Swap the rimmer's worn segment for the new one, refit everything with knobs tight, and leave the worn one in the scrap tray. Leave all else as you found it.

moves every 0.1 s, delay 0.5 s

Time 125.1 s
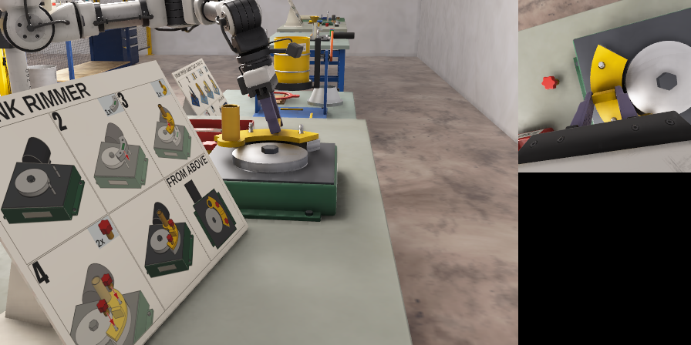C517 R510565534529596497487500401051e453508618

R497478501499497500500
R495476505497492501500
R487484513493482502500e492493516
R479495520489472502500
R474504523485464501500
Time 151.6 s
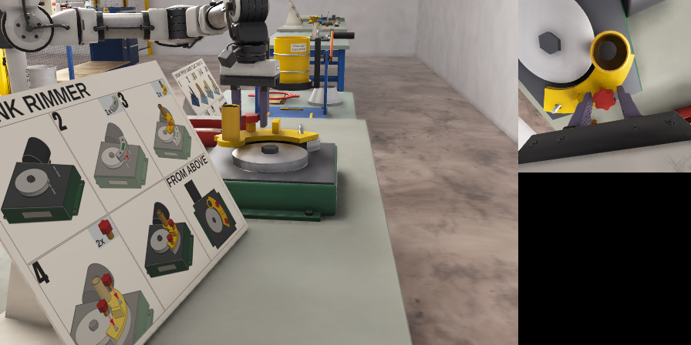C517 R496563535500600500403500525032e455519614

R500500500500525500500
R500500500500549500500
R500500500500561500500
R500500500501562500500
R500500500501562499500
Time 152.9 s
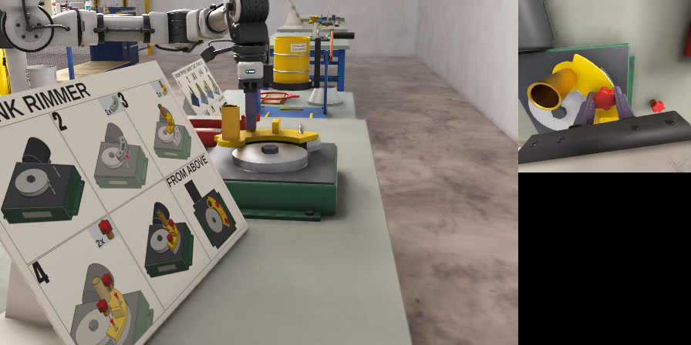C517 R496563535500600500519500598032e455522614

R500500501500562499500
R500500501500562499500
R500500501500562499500
R500500500500562499500
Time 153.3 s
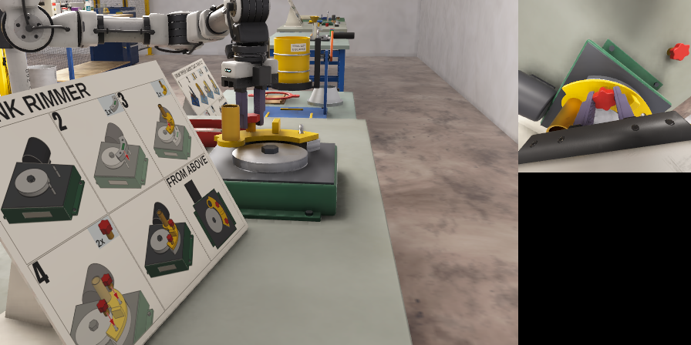C517 R496563535500600500588501548032e455519614

R500500500500562499500
R500500500500562499500
R500500500500562499500e499490504
R500500500500562499500
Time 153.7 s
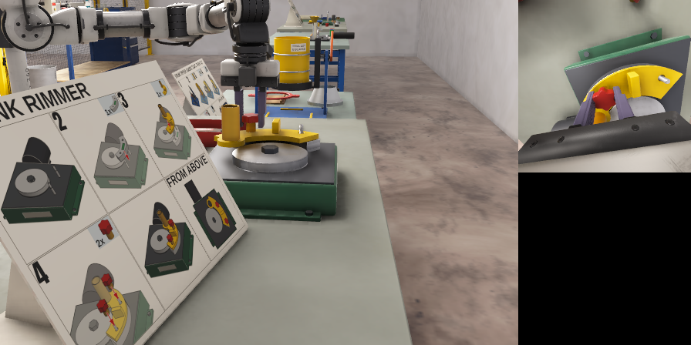C517 R496563535499600500593501464032e455518614

R500500500500562499500e500494502
R500500500500562499500
R500500500500558499514e500499501
R500500500500538500500
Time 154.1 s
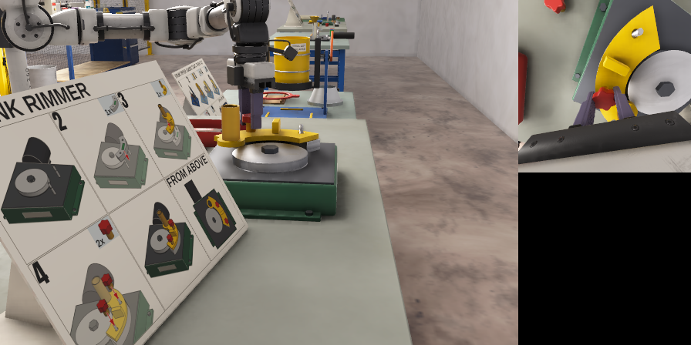C517 R496563535500600500532501405032e455518614

R500500500500516500500
hold
R500500500500496499500
R500500500499475499500
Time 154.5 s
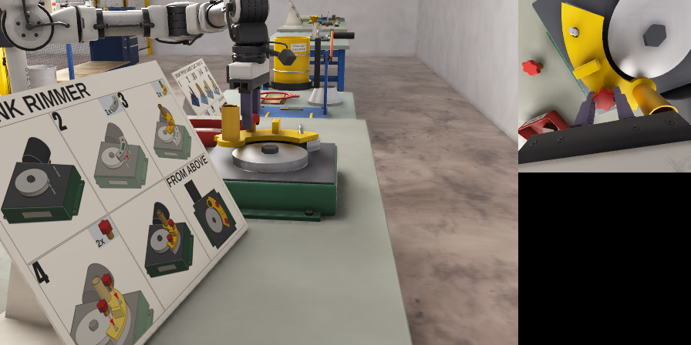C517 R496564535500600500441500419032e455517614

R500500500499453500500
R500500500500441500500
R500500500500439500500
R500500500500438500500
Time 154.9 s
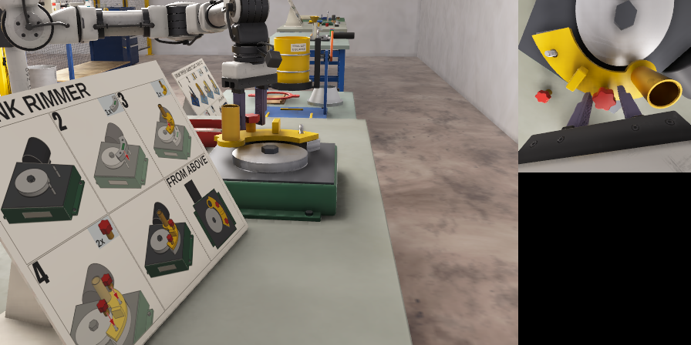C517 R496564535500600500430500428046e455517614

R500500501499438500500e500490502
R500500500499438500500
R500500501500438500500e500491501
R500501499500438501500
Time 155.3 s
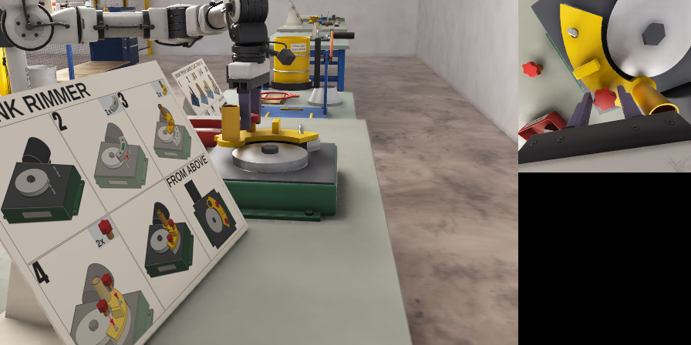C517 R496563535501600500487500401046e455519614

R501500499500438500500e501498499
R500500500500438500500
R500499501500438500500
R500500500499438500500
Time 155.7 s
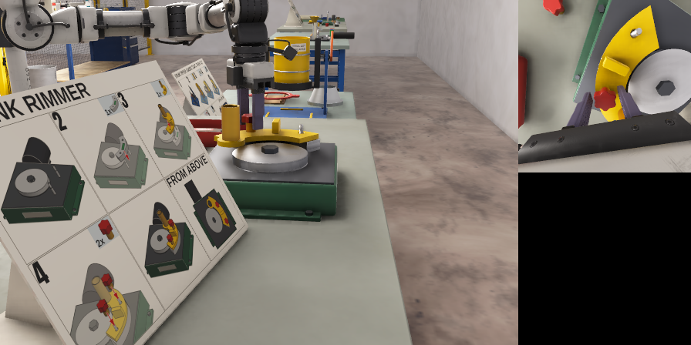C517 R496563535501600500568499426046e455517615

R500500500499438500500
R500500500500438500500
R500500500500438500500
R500500500500438500500
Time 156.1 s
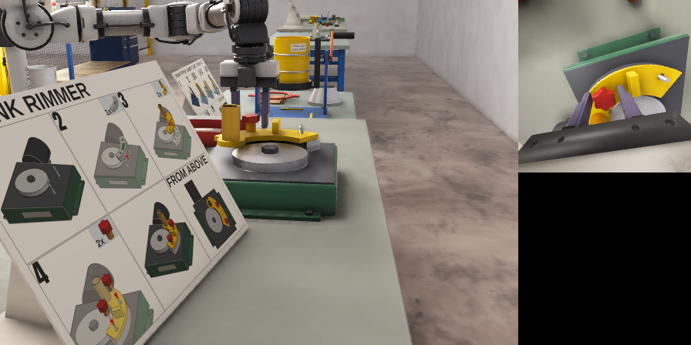C517 R496564535501600500600499504046e455517614

R500500500499438500500
R500500500499438500500
R500500500499438500500
R500500500500438500500
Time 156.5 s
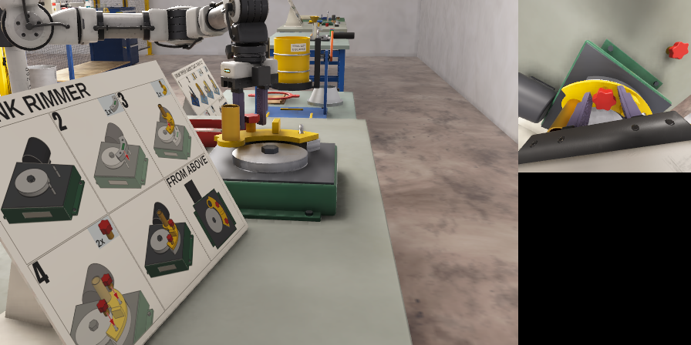C517 R496563535501600500552499586046e455520614

R500501500500438500500
R500500499499438500500
R500500500499442500460
R499500500500463500460
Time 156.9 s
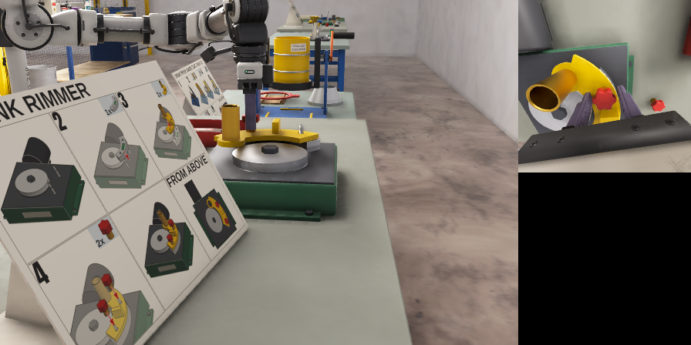C517 R496563535501600500478500598046e455524613

R500500500500485500460
R500500500500497500460
R500500500500500500490
R500500500500501500490
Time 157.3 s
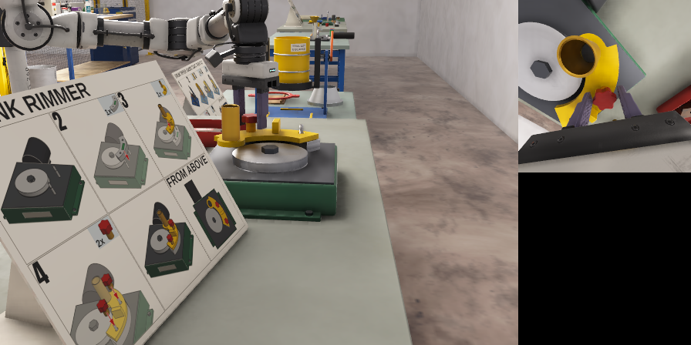C517 R496563535501600500411501546046e455528612

R500500500500501500490
R500500500500500500500
hold
hold
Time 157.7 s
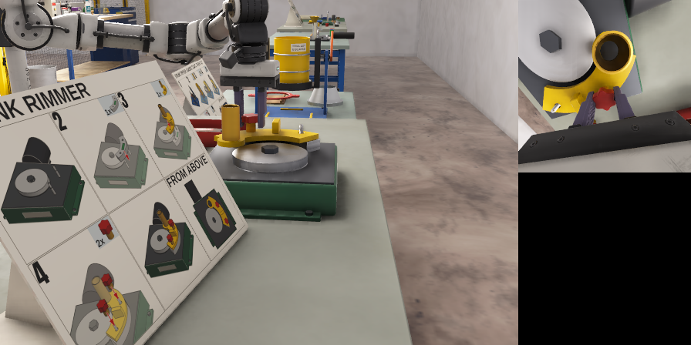C517 R496564535501600500403501524032e455529612

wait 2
R500500500500523500500e500475508
R500500501500545500500e500466510
R500500501501557500500
R500500501501558500500e500492501
R500500501501558500500
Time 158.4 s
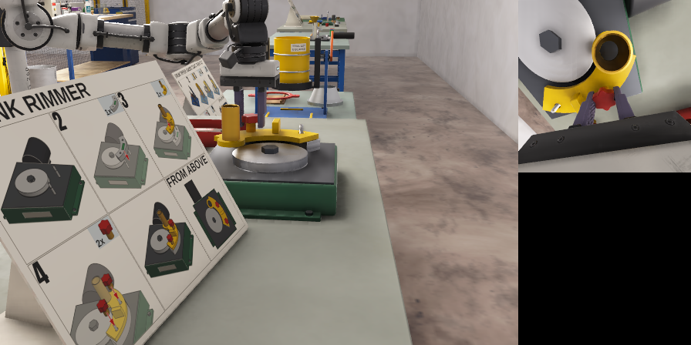C517 R496564535501600500403501525032e455529612

R500500501501558500500
R500500501501558500500e500499500
R500500501501558500500
R500500501501558499500e500495501
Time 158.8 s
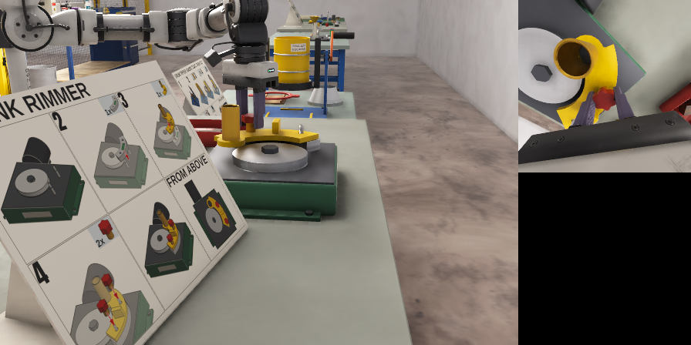C517 R496564535501600500442501582032e455520614

R500500501501558499500
R500500501501558499500e500497500
R500500501501558499500
R500500501501558499500e500497500
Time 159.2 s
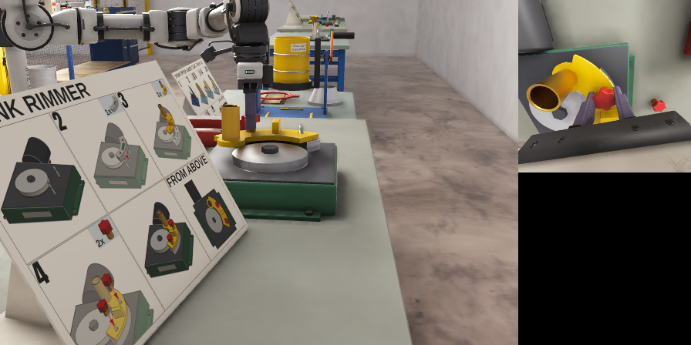C517 R496564535500600499520501598032e455520614

R500500501501558499500
R500501501501558499500e500495501
R500500501501558499500
R500500501500558499500
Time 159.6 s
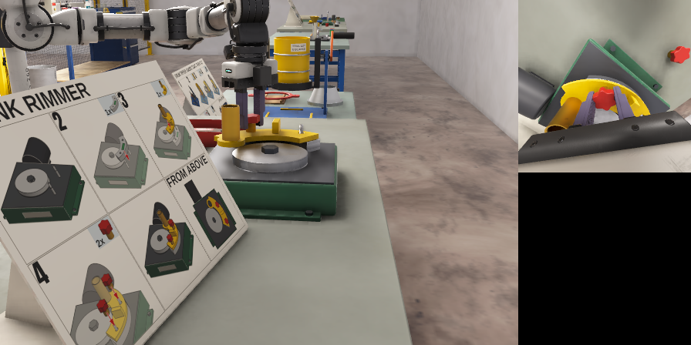C517 R496564535500600499590501544032e455519614

R500500501500558499500e499498503
R500500501500558499500
R500500501500557499500
R500500501500549499500e500498501
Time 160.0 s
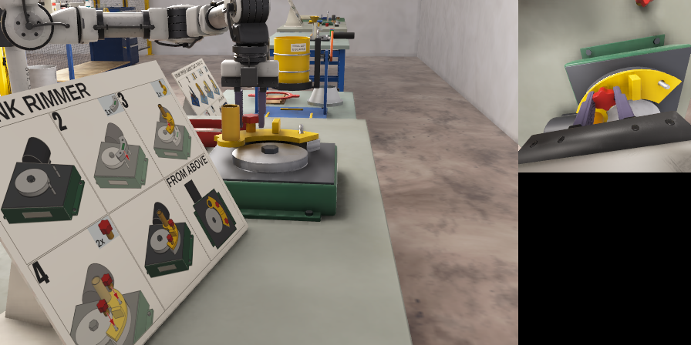C517 R496564535500600500593500464032e455518614

R500500501500541500500
R500500501500536500500
R500500501500535500500
R500500501500535500500e500497501
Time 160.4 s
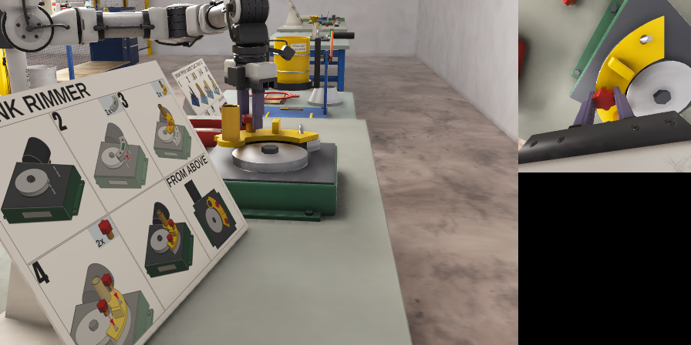C517 R496564535500600500547500412032e455518614

R500500501500533500500
R500500501500522500500
hold
hold
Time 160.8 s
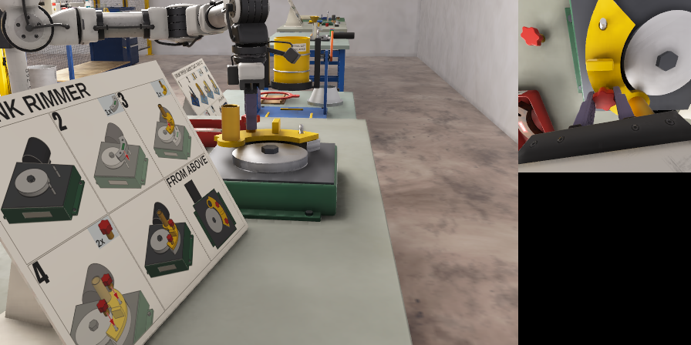C517 R496564535500600500496500400032e455518614

hold
R500500500500500500500
hold
hold
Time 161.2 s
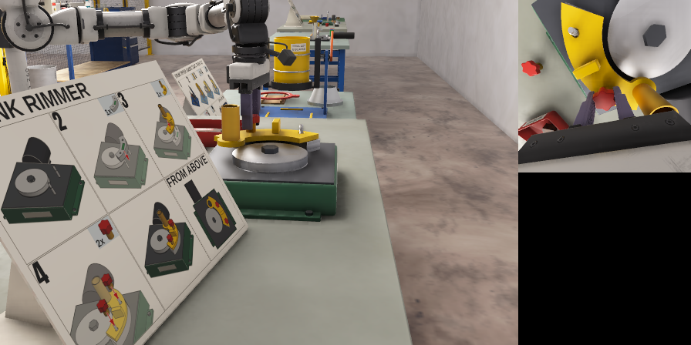C517 R496564535500600500467500406032e455517614

hold
R500500500500500500516
hold
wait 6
R500491501500502500500
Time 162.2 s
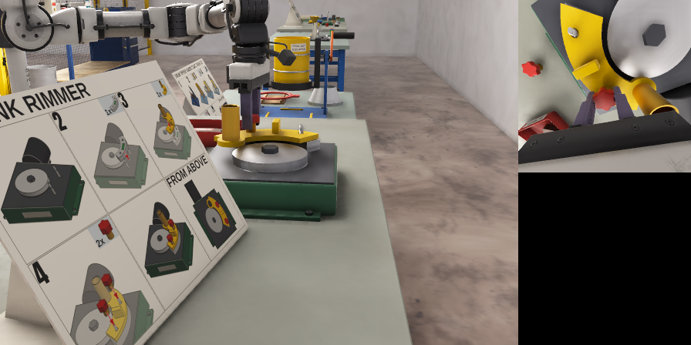C517 R496564535500600500467500406041e455517614

R501481501500501499500
R504470504499491498500
R507468507498480496500
R514478513496470493500e494488514
R519492517493464490500e490495523
R521502520491460488500
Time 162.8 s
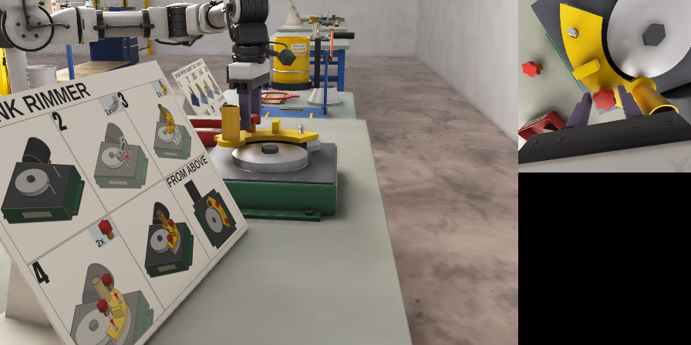C517 R496561535500600500465500406048e455516614

R520506519490459489500
R519509517489458491500
R518511517487457493500e492514517
R517512518487455497500
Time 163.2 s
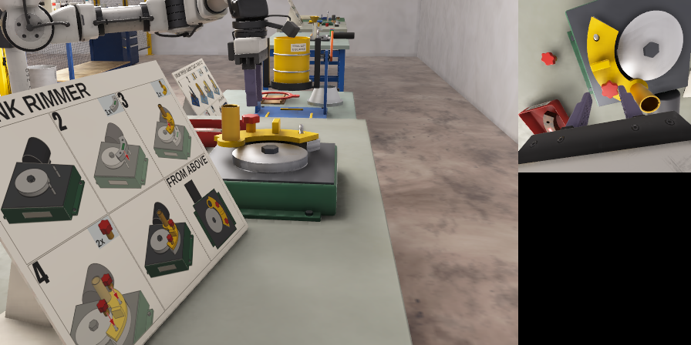C517 R500551538508600497496498400048e453511620

R517513519487453500503
R516514518487453503500e497516504
R515514518487453505500e498513502
R513515518489454508500e501511497
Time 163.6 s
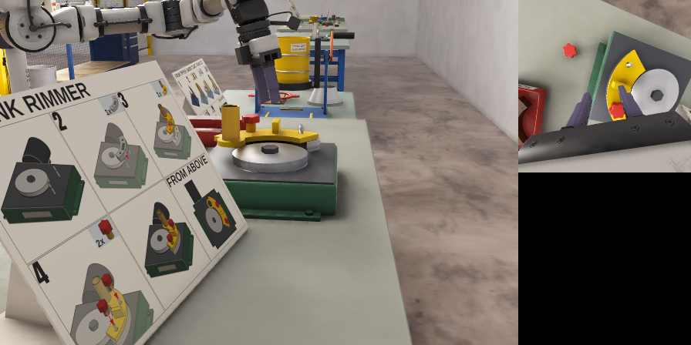C517 R508554546526596493550480416048e449516628

R512515518492456511500e505509490
R512516517494458513500e507508486
R511515517496460514500e508506484
R511517517498462514500e508504483
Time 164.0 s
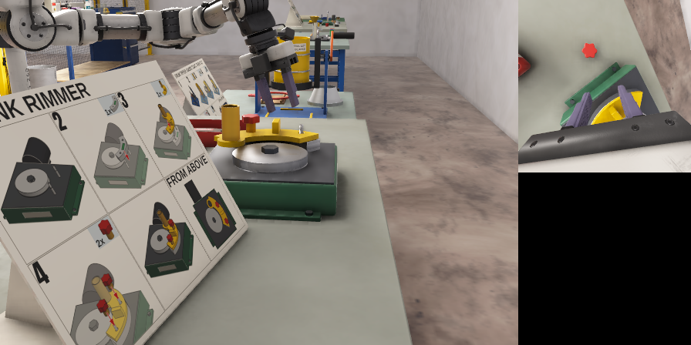C517 R515559553530595494590470468051e448523630

R512516518499464513500e508502483
R511515516500471509500
R508512512500480505500
R505506506500489502500
